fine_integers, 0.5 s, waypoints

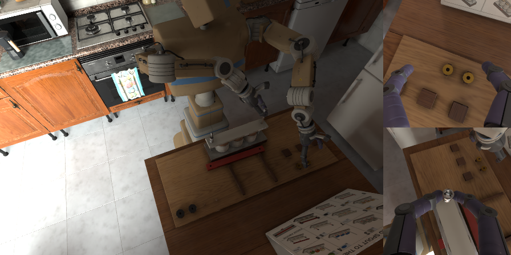R 403 119 231, 24 59 -77, 92 -38 0, 12, tips 0 -13 146, 0 15 146. L 617 262 88, 49 22 -85, 40 -92 0, 109, tips 0 64 146, 0 -62 147. Base. Camera 860 -330 963, -55 14 -82, 35 94 -7
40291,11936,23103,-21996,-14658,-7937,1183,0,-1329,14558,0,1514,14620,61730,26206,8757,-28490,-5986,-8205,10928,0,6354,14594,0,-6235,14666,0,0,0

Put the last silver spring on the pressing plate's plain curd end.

39635,12666,23061,-21845,-14832,-7862,14,0,-406,14199,0,-6,14034,61726,26201,8757,-28486,-5980,-8205,10917,0,6350,14596,0,-6268,14660,2,14,1
